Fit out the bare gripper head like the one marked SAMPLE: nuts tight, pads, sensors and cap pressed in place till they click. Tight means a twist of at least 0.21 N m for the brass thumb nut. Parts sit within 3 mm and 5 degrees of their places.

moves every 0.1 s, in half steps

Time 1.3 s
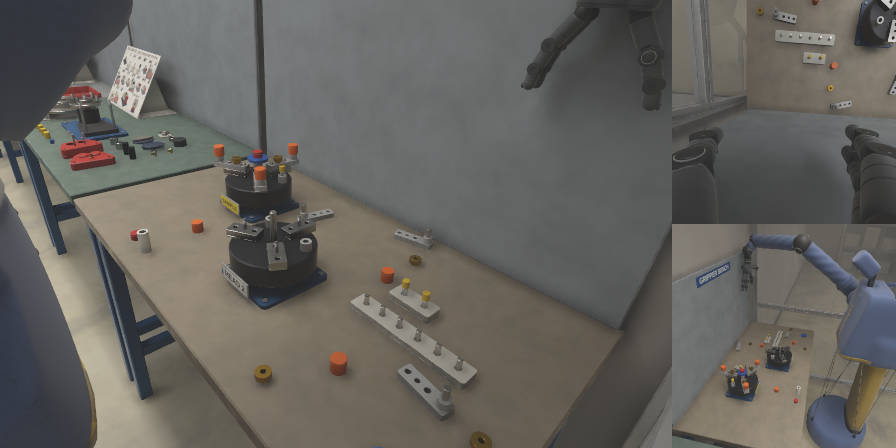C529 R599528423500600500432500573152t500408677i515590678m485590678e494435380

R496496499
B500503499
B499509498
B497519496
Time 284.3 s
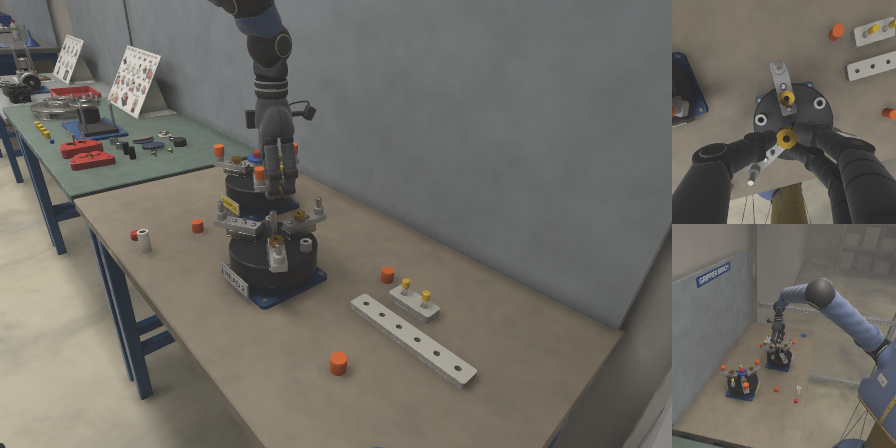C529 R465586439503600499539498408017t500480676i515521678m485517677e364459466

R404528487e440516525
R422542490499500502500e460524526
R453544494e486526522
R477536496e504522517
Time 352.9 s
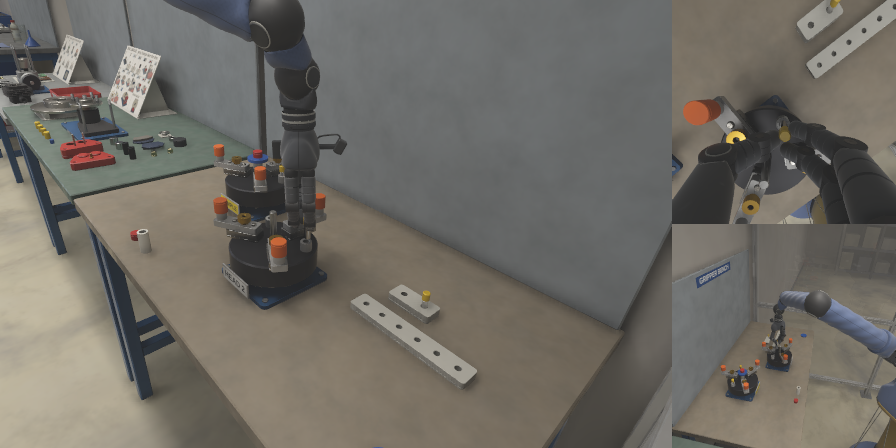C529 R482597427505600494504493400003t500485676i515515678m485506677e374476456

R493502499
R497498497499500502500
hold
hold
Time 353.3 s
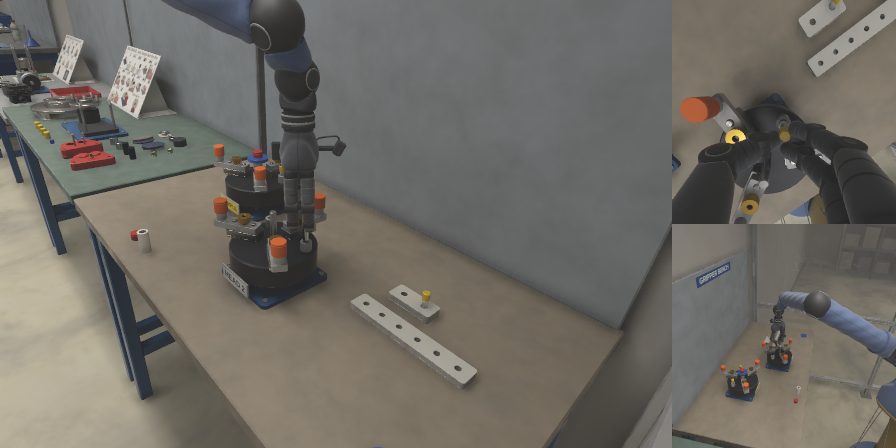C529 R482597427504600493504493400003t500485676i515515678m485506677e373477456

R497500497
R498508496
R498512496
R498510499
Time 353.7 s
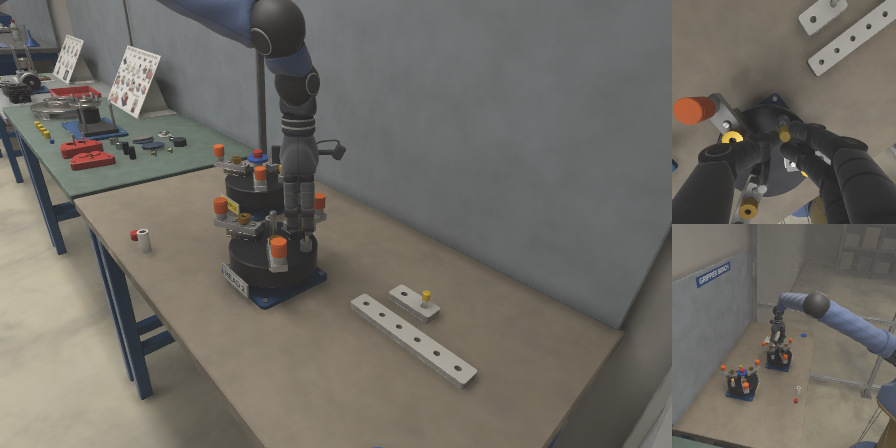C529 R482600427504600493504493400003t500485676i515515678m485506677e374478457

R498504499
hold
R497496497
hold
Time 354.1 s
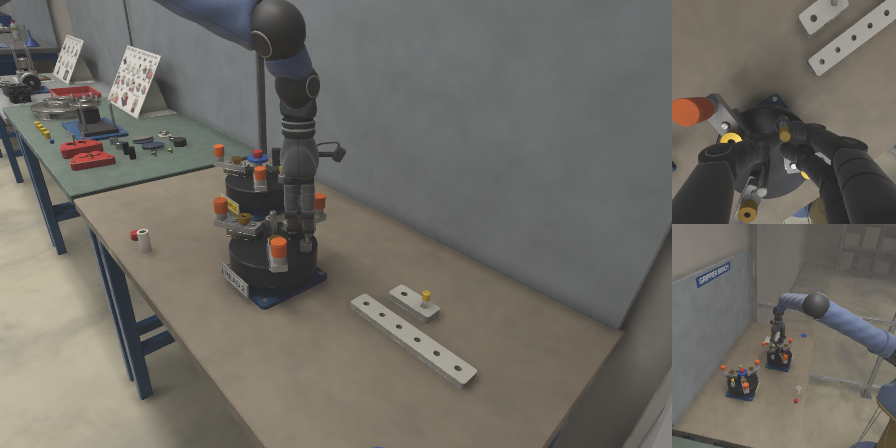C529 R482600427504600493504493400003t500485676i515515678m485506677e374478457

R497498497t500507498i500492497m500498499
R498504499t500515493i500485494m500491496
R498512499t500523488i500478490m500485492
R497514497t500523487i500477489m500486492
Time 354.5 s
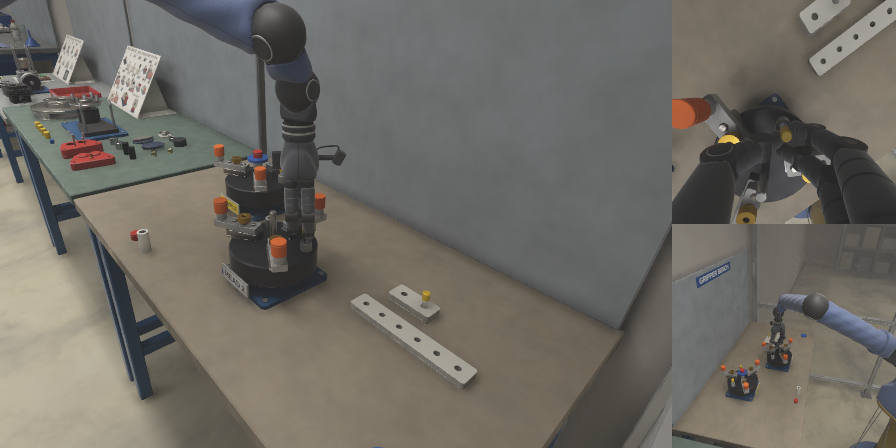C529 R482602427504600493504493400000t500488675i515515678m485499674e375479457

R496512499t500522488i500476489m500489494
R496510499t500522489
R497514497t500521489
R497518497
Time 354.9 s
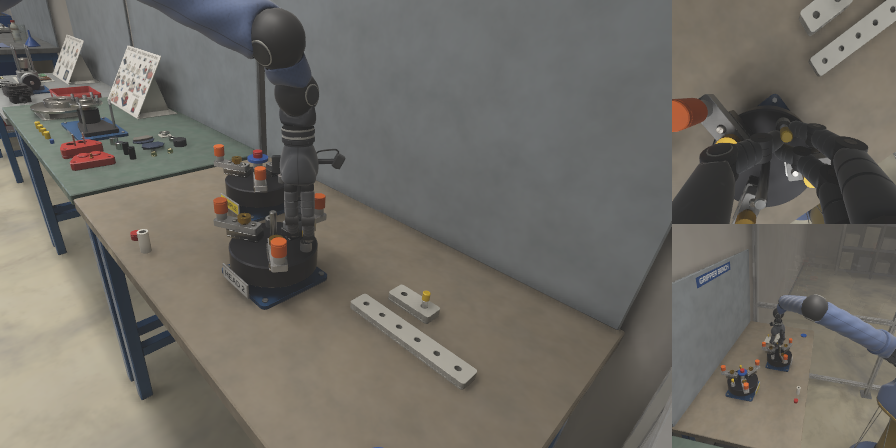C529 R482604427505600493504493400000t500489674i515515677m485499673e375481458

R497522497
Rt500522489i500477491
hold
R497506497
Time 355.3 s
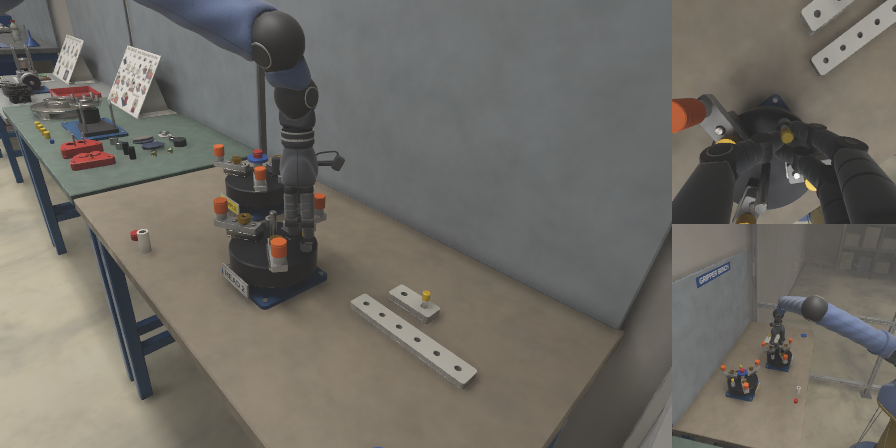C529 R482605427505600493504493400000t500489674i515516678m485499673e375482459

R495498496
R495492496
R495486496
R495486496
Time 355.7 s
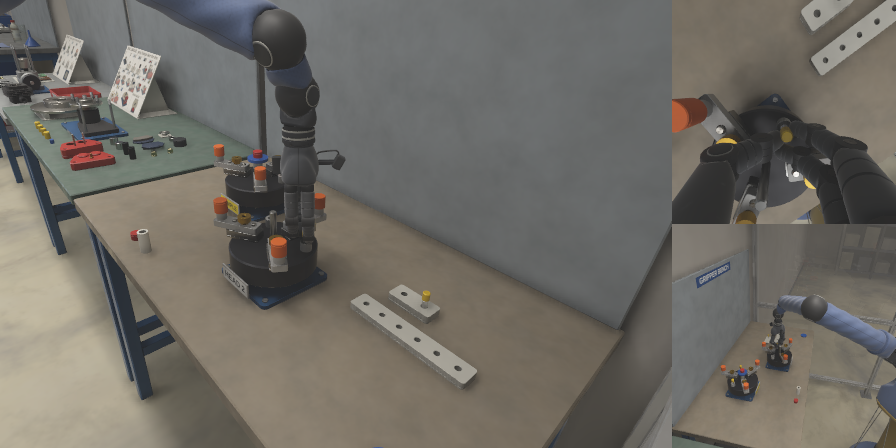C529 R482604427504600493504493400000t500489675i515516679m485499673e375481458

hold
Rt500523487
hold
R497488497t500518491i500482492m500493496
Rt500506498i500494498m500498499
R497486497t500499500i500501500m500501500
Rt500498500i500502500m500502500
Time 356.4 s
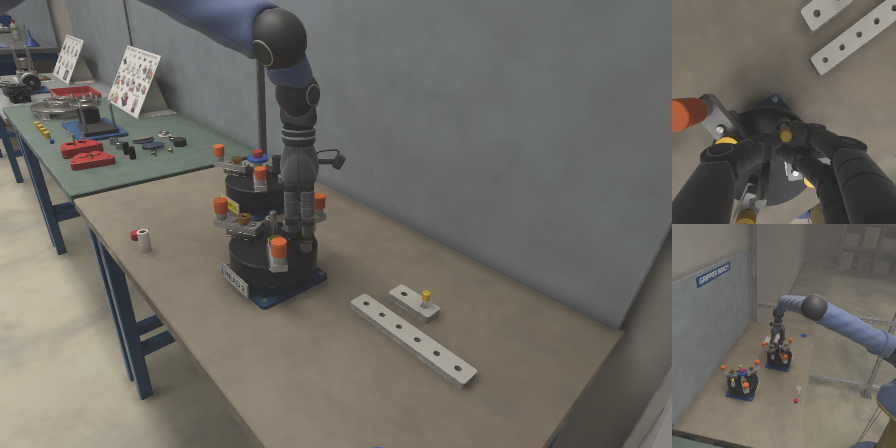C529 R482604427504600493504493400000t500487676i515516679m485499673e375481458

R497490497t500497500i500503500m500503500
R498494499t500497499i500504499m500504500
R500490497t500487500i500510499m500517502
R503478497500502500500t500487501i500507500m500521504e510488488
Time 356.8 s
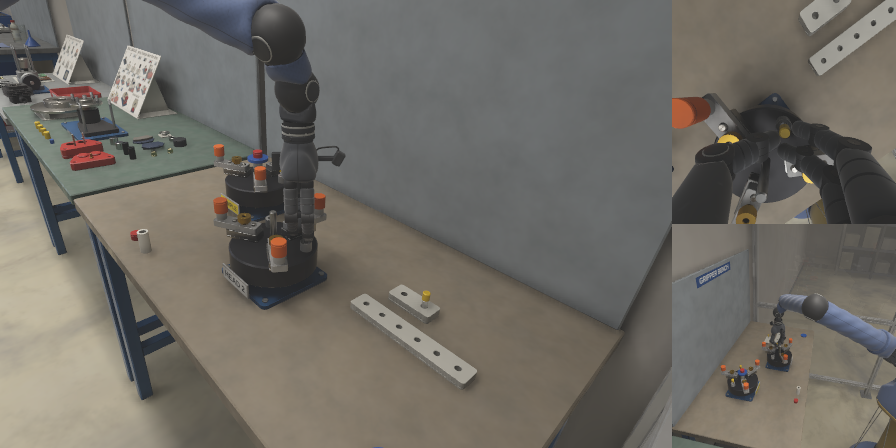C529 R482602427504600493504493400008t500482675i515521678m485504674e375480458

R510466495500510500500t500491501i500505500m500520504
R536464486502528501500t500497501
R565474476503546500500m500506501
R588492470504558501500m500503501
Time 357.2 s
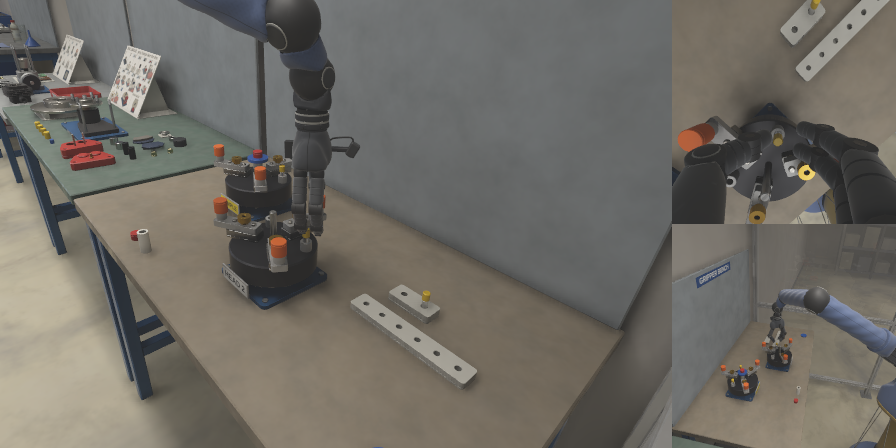C529 R490596424503600493485494401029t500473676i515526679m485524677e382474450

R597506469504562501500
R598514467503564500500e610502407
R595518468504566498500
R592522468505566497500
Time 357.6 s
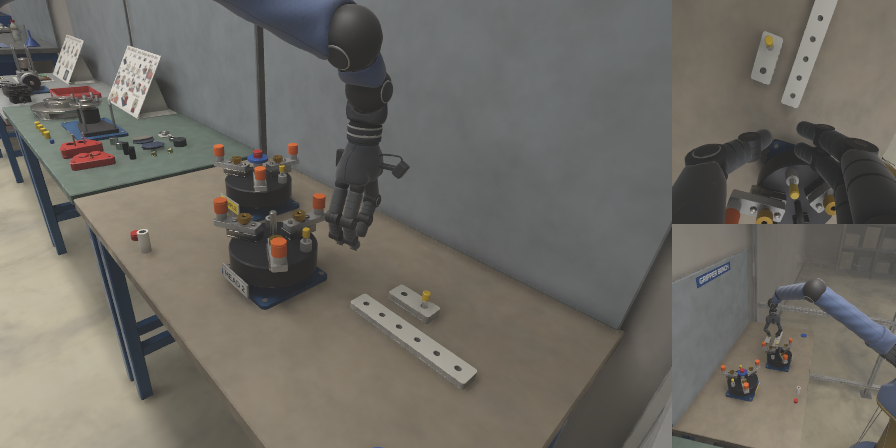C529 R508599419499600494447495415030t500473677i515526678m485525678e404473431

R594526466504564495500
R594532469504562495500
R591536469504560495500
R581536472504552495500
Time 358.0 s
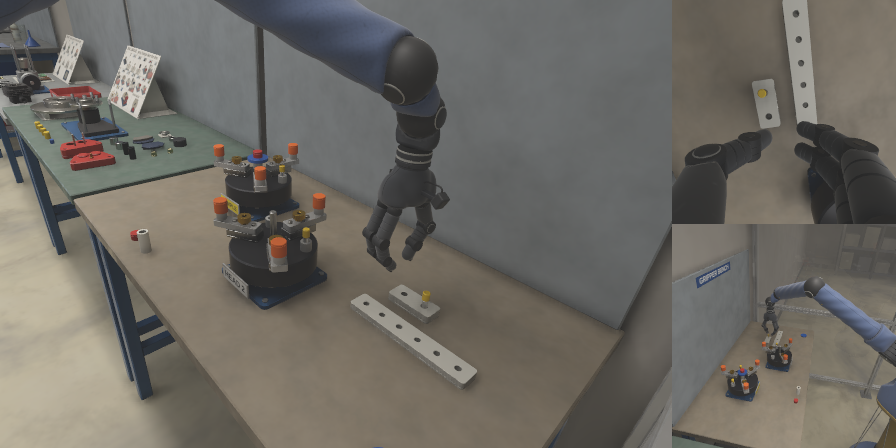C529 R531607412498600498411497454030t500473677i515526678m485525678e423479412

R570536476502546494500
R548530483502532494500
R527522489501520496500
R510510495
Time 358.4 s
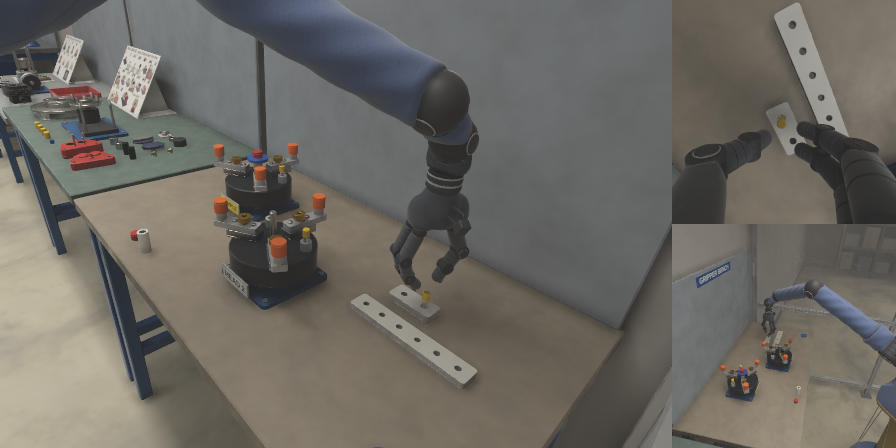C529 R543615408499600499403499477030t500473677i515526678m485525678e432486402

hold
R497496500501500498500
hold
R497500497t500504500i500495500m500496500
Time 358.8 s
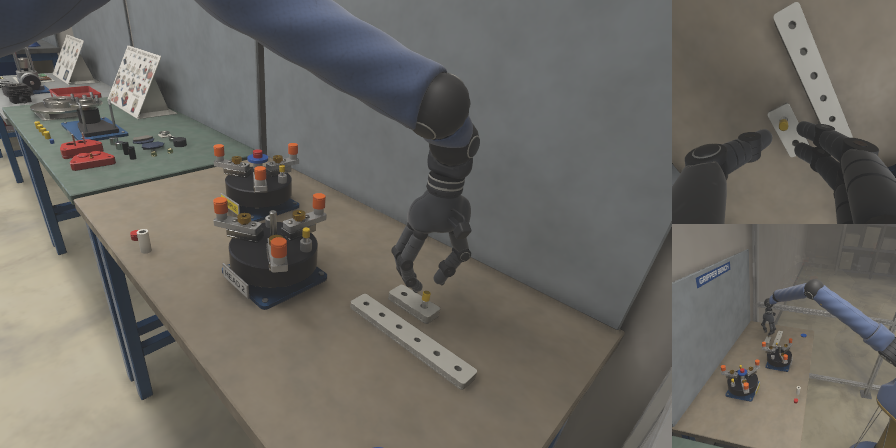C529 R543615408500600499402500479030t500473677i515526678m485525678e432486402

R497512497t500505500i500494500m500495500
R497524500t500505500m500495500
R497528500t500505500i500494500m500495500
R498524499t500505500i500494500m500495500
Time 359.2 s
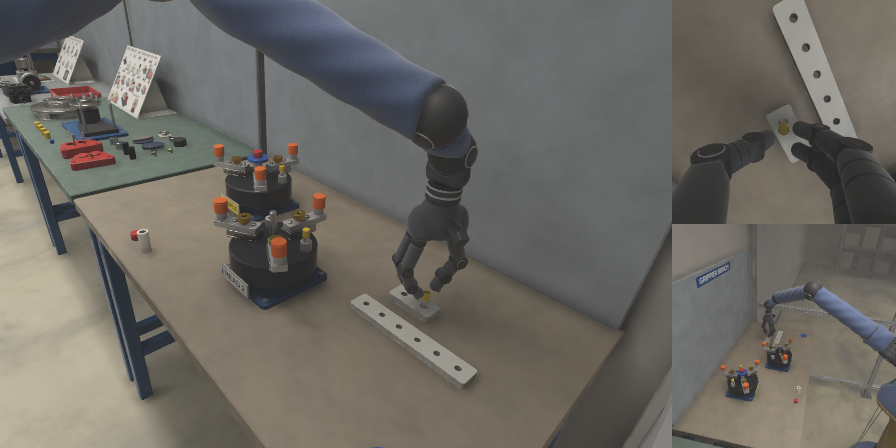C529 R543620408500600499402500479019t500479677i515520679m485520678e433489403

R497516497t500505500i500494500m500495500
R496510499t500505500i500494500m500495500
R497504500t500505500i500494500m500495500
Rt500499500i500499499m500495500
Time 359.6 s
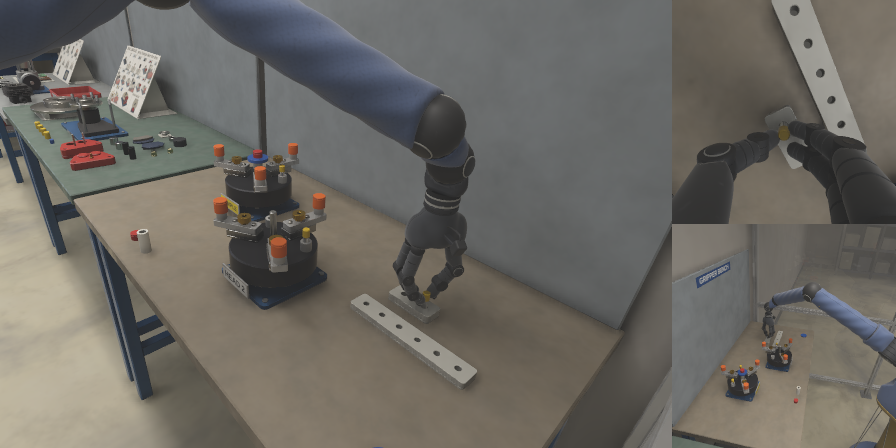C529 R543623408500600499402500479009t500484677i515514679m485514678e434491403

Rt500499500m500494500
Rm500494500
Rt500502499i500497499m500499499
Rt500506498i500495499m500499499
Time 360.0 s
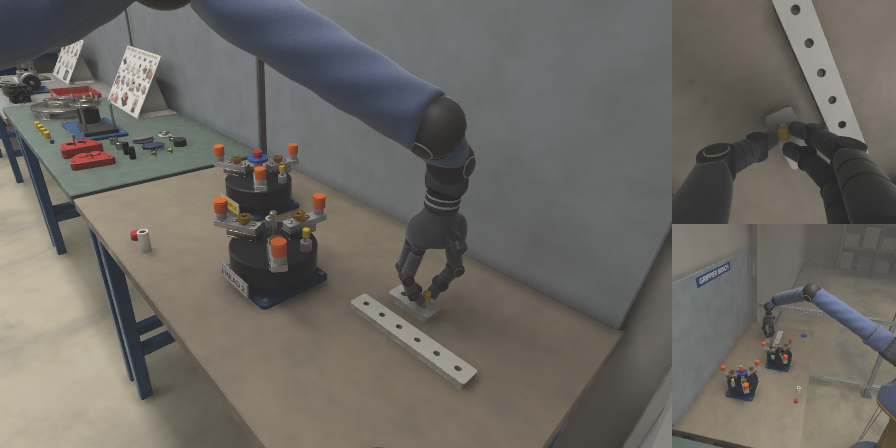C529 R543623408500600499402500478007t500482677i515515678m485509678e434491403

Rt500508497i500494498m500498498
Rt500507498m500498499
R496494499i500493498
R497480497
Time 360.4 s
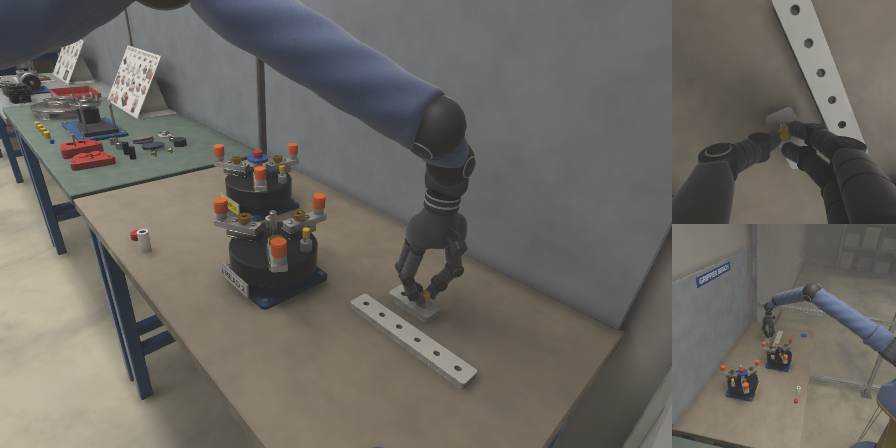C529 R543623408500600499402500479003t500485676i515514678m485507677e434491403

R494462500
R475448511t500504498
R452442523
R431440536499500502500
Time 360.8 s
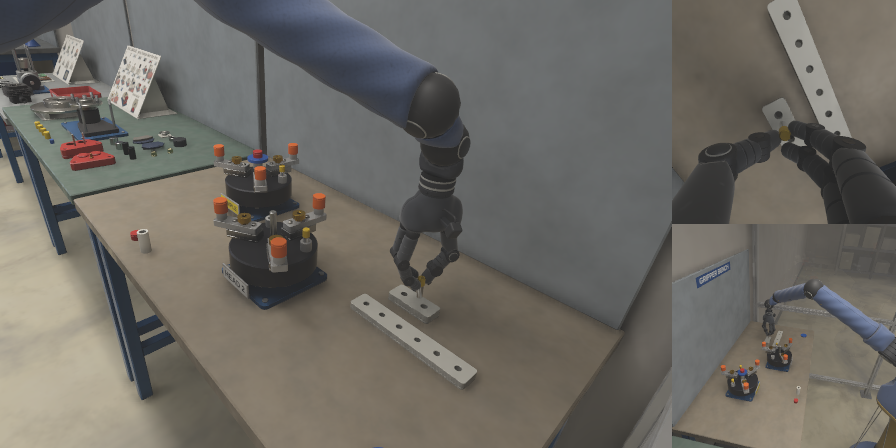C529 R540616409500600500402500478003t500485676i515514679m485507677e428483406

R420440542497500503500
R414442546497500503500e446448536
R412446546497500503500e443450533
R409450546497500503500
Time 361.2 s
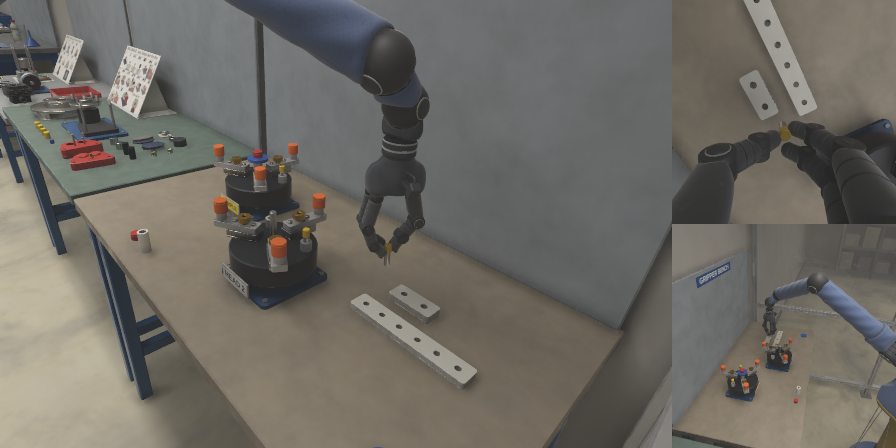C529 R521603420500600499402499479003t500485676i515514679m485507677e414469415

R408452548497500503500
R408454548496500505500
R408456548
R406458549499500504500
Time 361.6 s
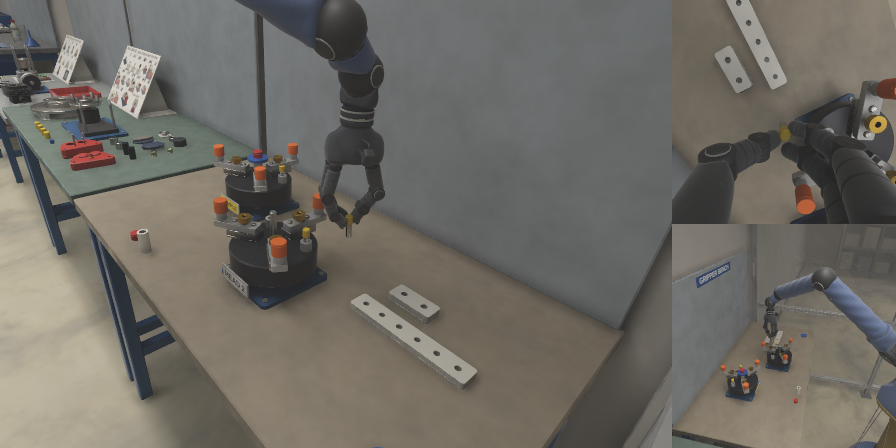C529 R502594430499600497402498479003t500485676i515514679m485507677e396458424

R405462551499500504500
R405466551
R405474551497500503500
R402484551496500505500e442480522
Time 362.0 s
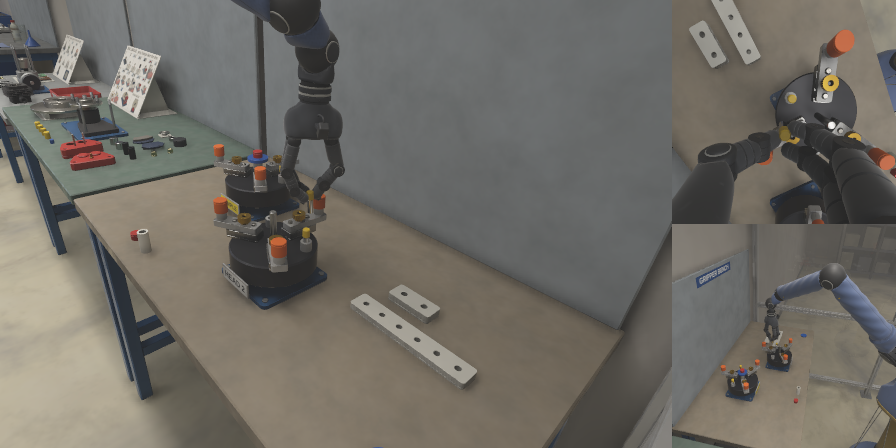C529 R482587441497600496402496479003t500485676i515514679m485507677e379451430

R404498552
R416520544
R435540534499500504500
R460546519
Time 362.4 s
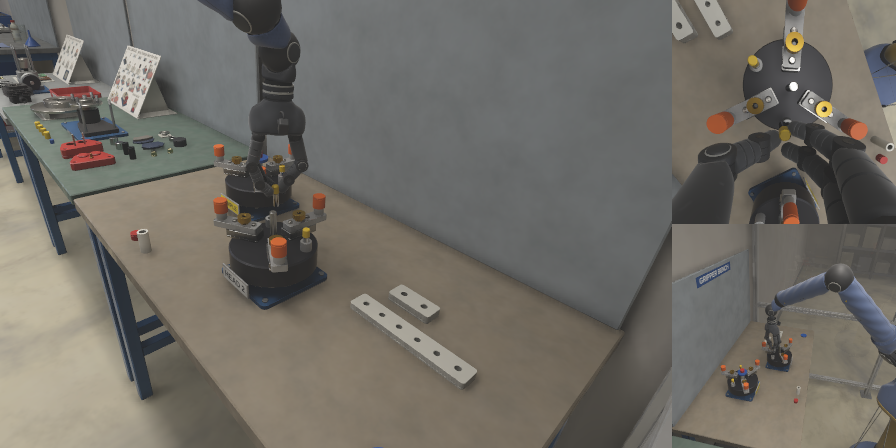C529 R465591450495600495402494479003t500485676i515514679m485507677e368449436

R484538507
R493518499
R494502498
hold
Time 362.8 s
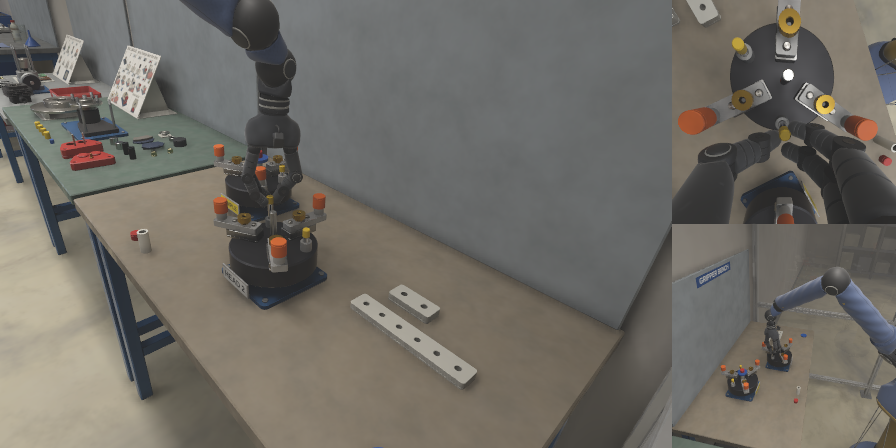C529 R463597451494600494402493479003t500485676i515514679m485507677e368452439

hold
R499504502
R500512503t500503499i500492497
R499514502
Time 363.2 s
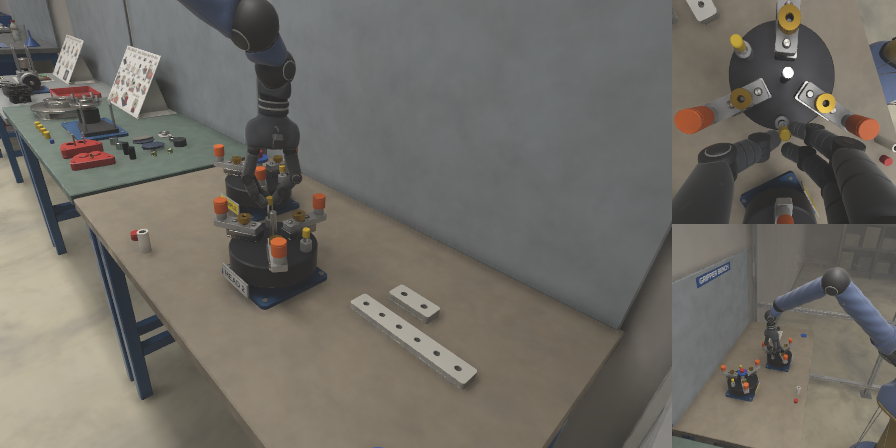C529 R463598452494600495402493479003t500485676i515514679m485507677e369453439

R498512499
hold
hold
R498496499
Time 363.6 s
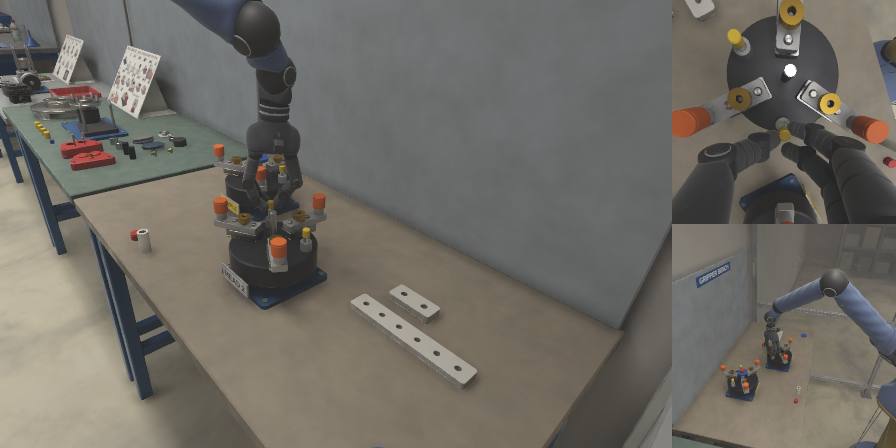C529 R463600452494600494402493479004t500485676i515514679m485507677e369454440

hold
R498498499t500506498i500490496m500498499
R497504497t500515494i500484493m500492496
R497512497t500524488i500477489m500485492
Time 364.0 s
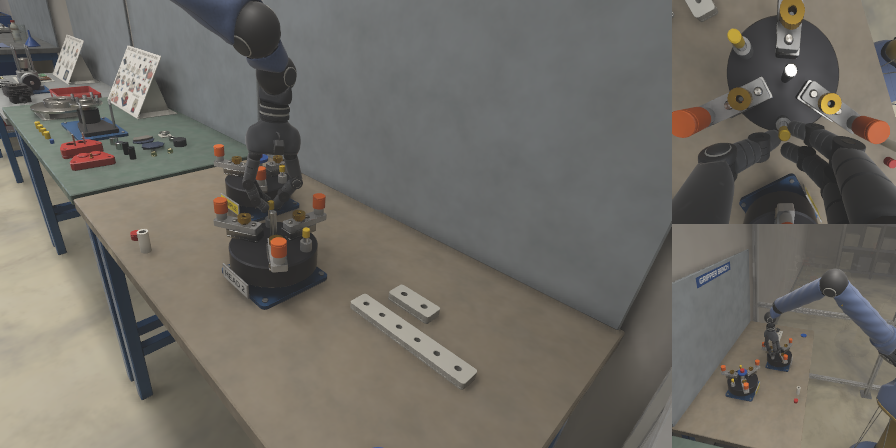C529 R463601452494600494402493479002t500486676i515514678m485505676e370454440

R498514499t500524487i500476488m500486492
R497512500t500523488i500474488m500489495
R496510499i500473487m500492496
R496514499
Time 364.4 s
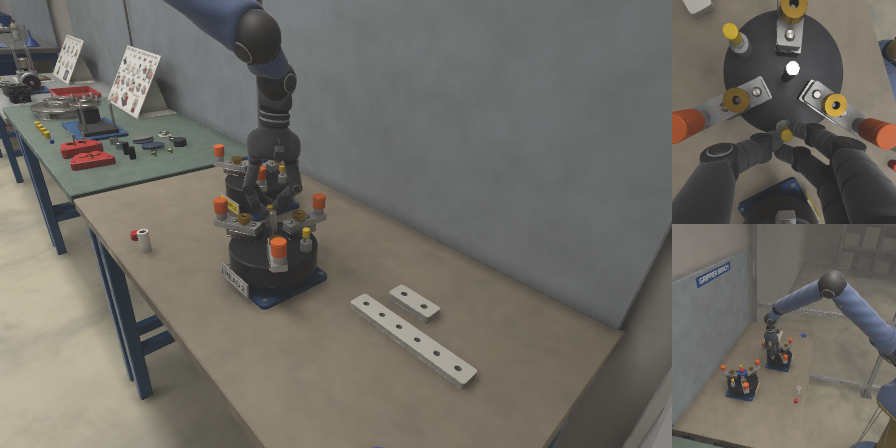C529 R463604452494600494402493479000t500488675i515514678m485498672e371456441

R497520500t500521489
R497522500t500523488i500476490
hold
R496518499501500498500
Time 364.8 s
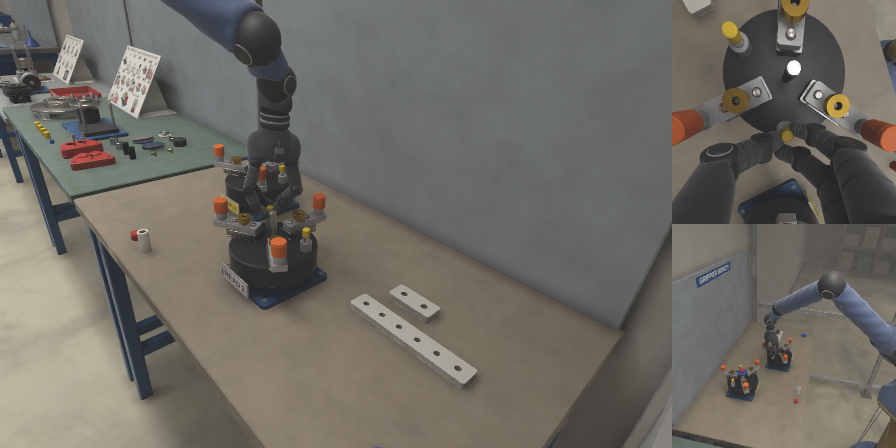C529 R463605452494600494402493479000t500489674i515515678m485498672e371457442

R496510499
R494500500
R496494499e509498492
R496488499
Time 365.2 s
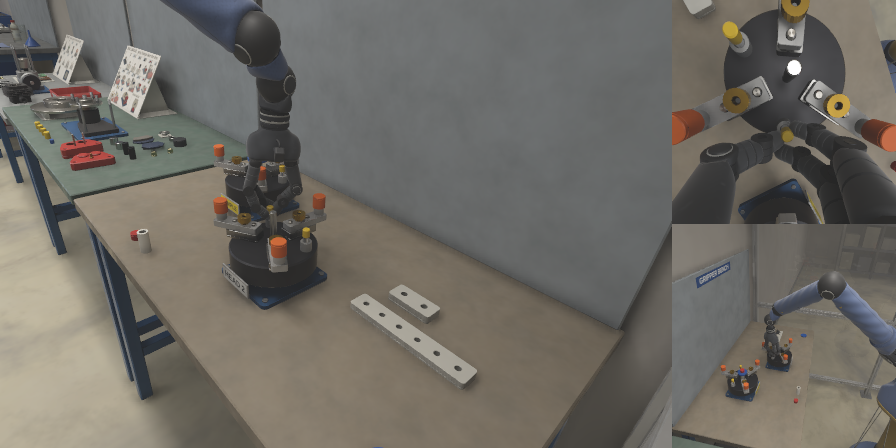C529 R463604452495600494402494479000t500489674i515516679m485499672e371456442

R494488498
R494488500
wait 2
Rt500512494i500487495m500496498
R496488499t500501500i500500501m500499500
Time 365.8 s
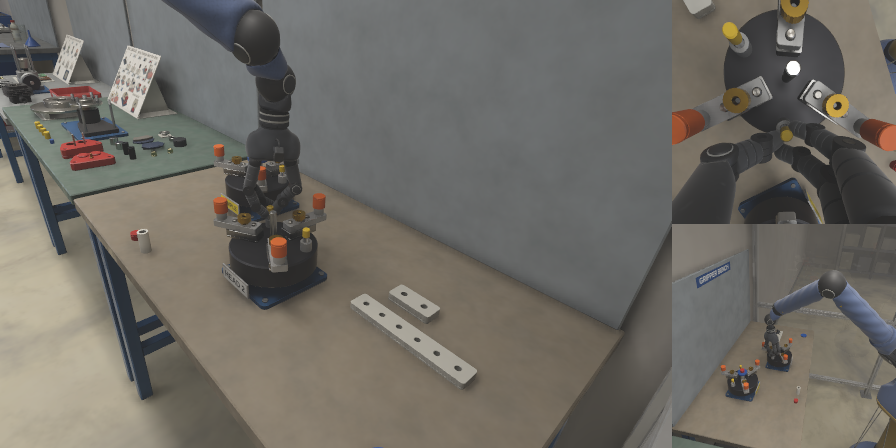C529 R463604452495600494402494479000t500488675i515515679m485498672e370455441

Rt500499500i500502500m500502500
R497488500t500498499i500503499m500503500
R498490499t500497499i500503499m500504500
R498490499t500493500i500506499m500513502
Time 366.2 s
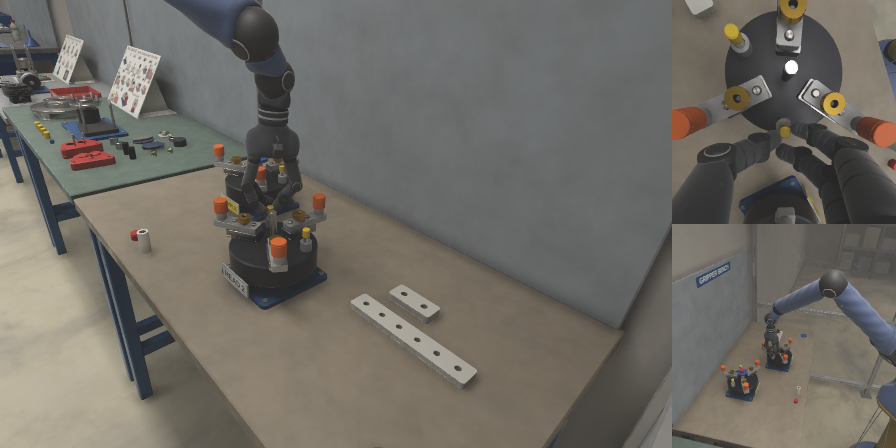C529 R463603452495600495402494479001t500485675i515518679m485500672e370454441

R497476497t500491501i500504499m500515504
R497458497t500494501i500502499m500515504
R497434497t500498501m500510504
R497420497i500499500m500506502
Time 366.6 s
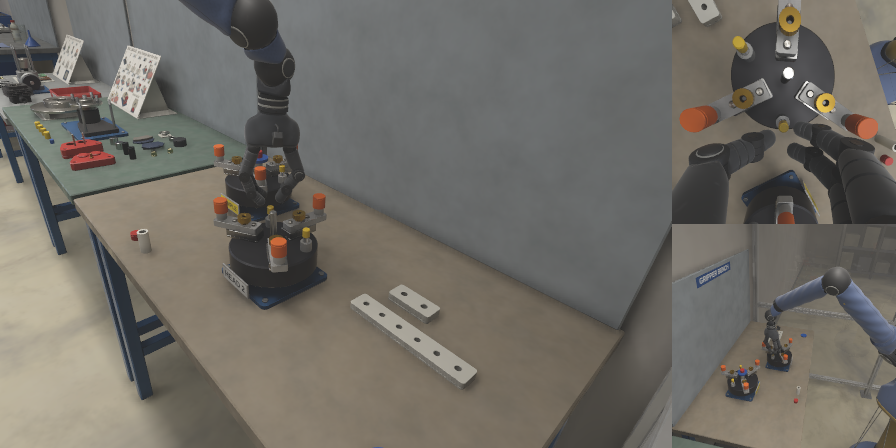C529 R463595452495600495402494479019t500478676i515521678m485517677e367450438

R497426497m500504501
R498446499
R498472499
hold
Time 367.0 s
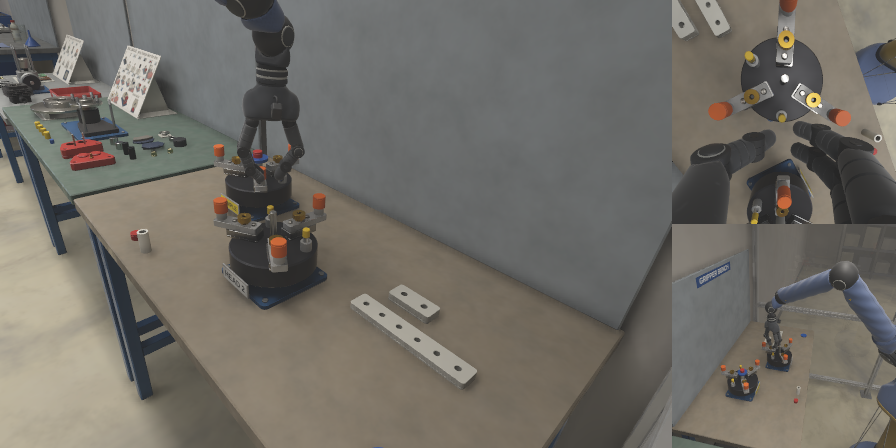C529 R463584452495600495402494479020t500478676i515521678m485520678e364445434

R498498499
hold
B499501500
B495507499
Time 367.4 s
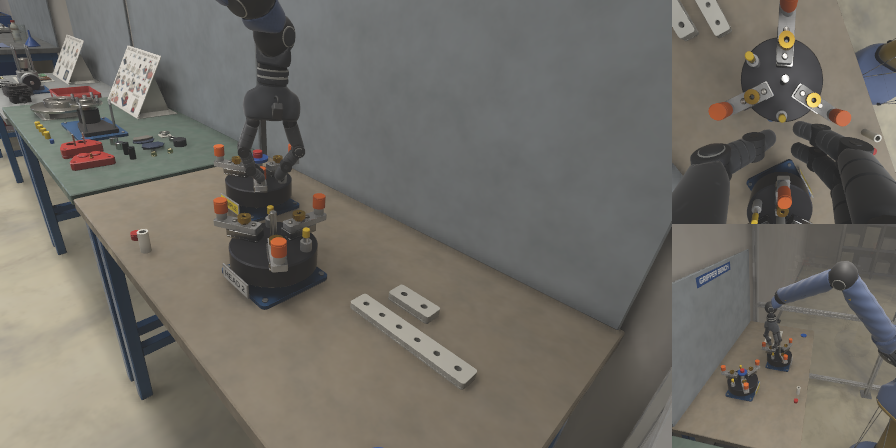C529 R463584452495600495402494479020t500478676i515521678m485520678e364445434

B487518497
B478529494
B470539492
B466545491
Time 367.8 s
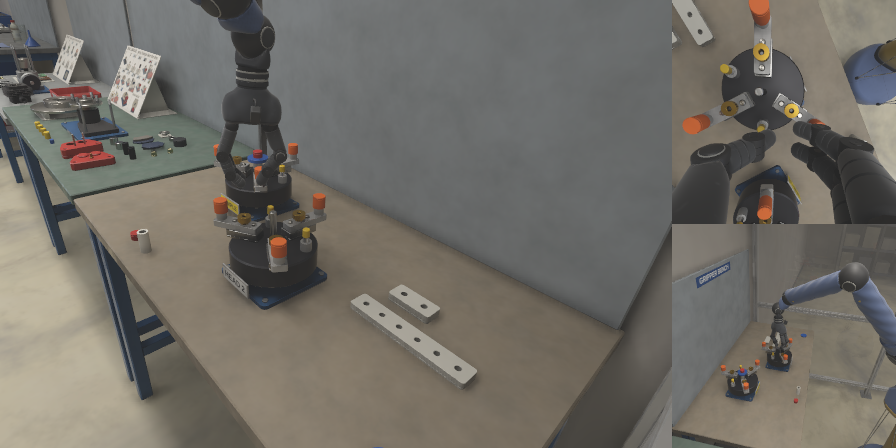C529 R452584442495600495402494481020t500478677i515521678m485520678e352445426

B465546490
B467543491
B472537493
B479528495
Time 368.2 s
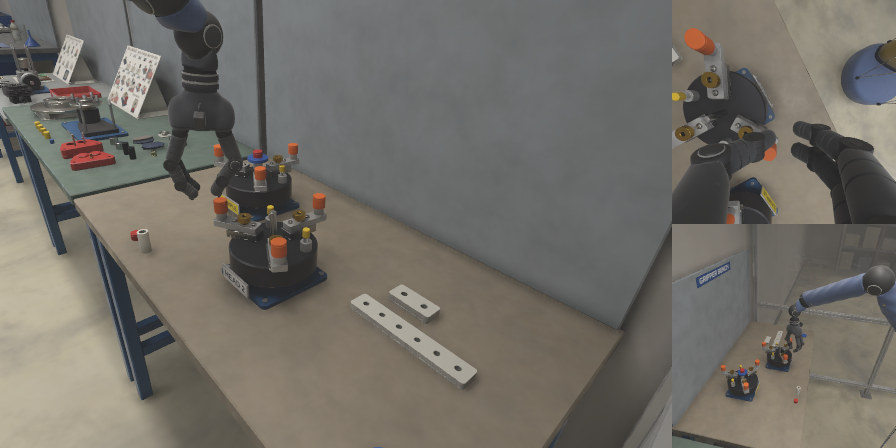C529 R436583428495600495402494483020t500478676i515521678m485520678e335446413

B488516497
hold
hold
hold
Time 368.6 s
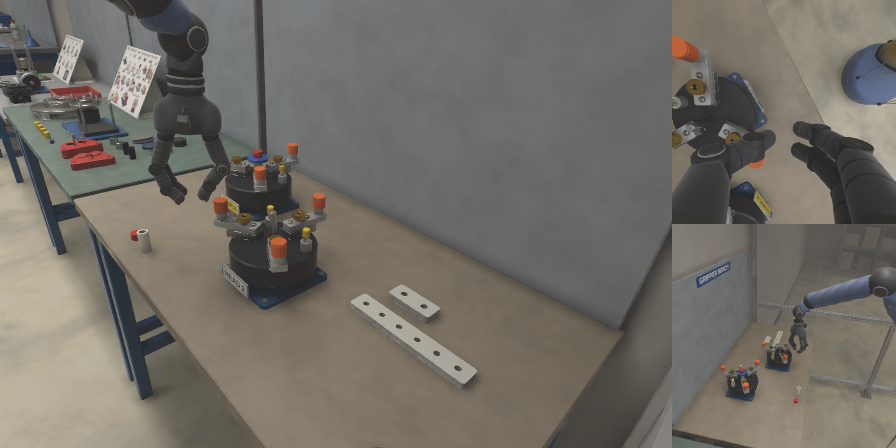C529 R431584424495600495402494484020t500478676i515521678m485520678e332446411

hold
hold
hold
hold
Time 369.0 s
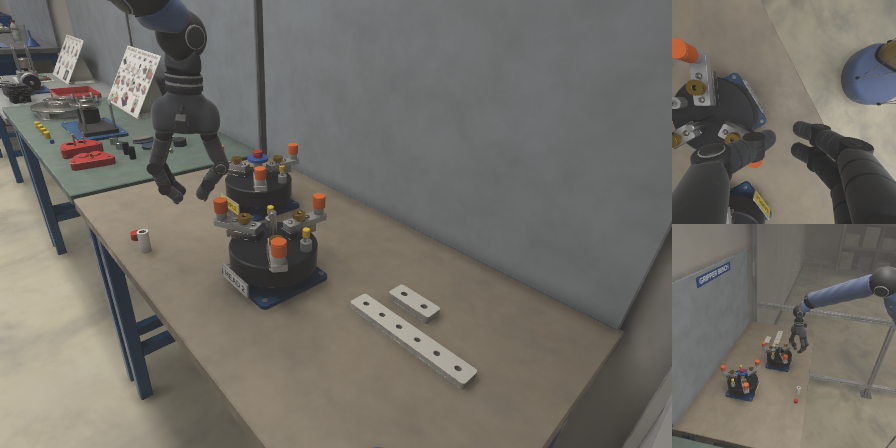C529 R430583424495600495402494484020t500478676i515521678m485520678e330445411

hold
hold
hold
R489508504501502498500t500495500i500505500m500505500
